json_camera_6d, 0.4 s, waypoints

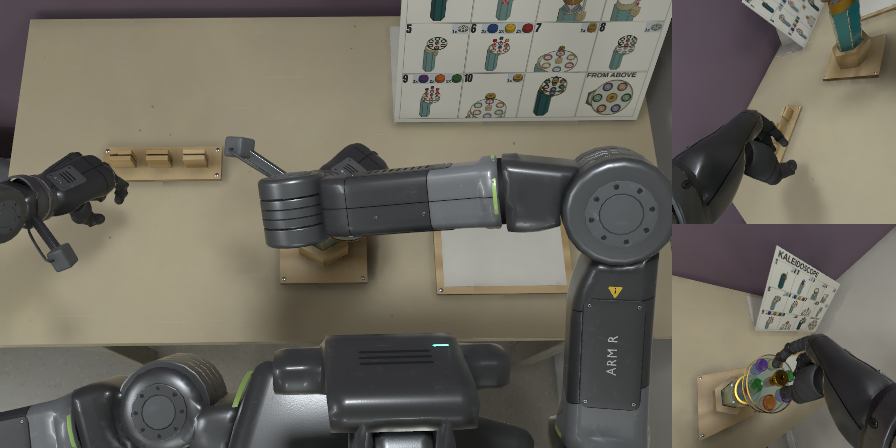R 15 -41 917, 0 30 95, 65 -72 23, 9, tips 0 30 125, 31 63 126, 7 45 70, -10 41 62, -22 41 56. L -334 -24 1017, -2 30 95, -65 72 -24, 13, tips 15 -27 125, 15 -67 125, 7 -44 74, -10 -40 66, -21 -39 60. Base. Camera 1091, 1 -31 -95
{"right": {"position": [0.015, -0.041, 0.917], "rotation": [-0.756, -0.624, 0.197, 0.654, -0.721, 0.230], "gripper": 0.009, "thumb": [0.000, 0.030, 0.125], "index": [0.031, 0.063, 0.126], "middle": [0.007, 0.045, 0.070], "ring": [-0.010, 0.041, 0.062], "little": [-0.022, 0.041, 0.056]}, "left": {"position": [-0.334, -0.024, 1.017], "rotation": [0.756, 0.628, -0.186, -0.655, 0.717, -0.239], "gripper": 0.013, "thumb": [0.015, -0.027, 0.125], "index": [0.015, -0.067, 0.125], "middle": [0.007, -0.044, 0.074], "ring": [-0.010, -0.040, 0.066], "little": [-0.021, -0.039, 0.060]}, "base": [0.000, 0.000, 0.000]}

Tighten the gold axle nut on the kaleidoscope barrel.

{"right": {"position": [0.015, -0.041, 0.917], "rotation": [-0.756, -0.624, 0.197, 0.654, -0.720, 0.230], "gripper": 0.000, "thumb": [0.010, 0.041, 0.124], "index": [0.025, 0.051, 0.123], "middle": [0.007, 0.045, 0.069], "ring": [-0.010, 0.041, 0.062], "little": [-0.021, 0.041, 0.055]}, "left": {"position": [-0.334, -0.024, 1.017], "rotation": [0.756, 0.628, -0.187, -0.655, 0.717, -0.240], "gripper": 0.013, "thumb": [0.015, -0.027, 0.125], "index": [0.015, -0.066, 0.125], "middle": [0.007, -0.044, 0.074], "ring": [-0.010, -0.040, 0.066], "little": [-0.021, -0.039, 0.060]}, "base": [0.000, 0.000, 0.000]}
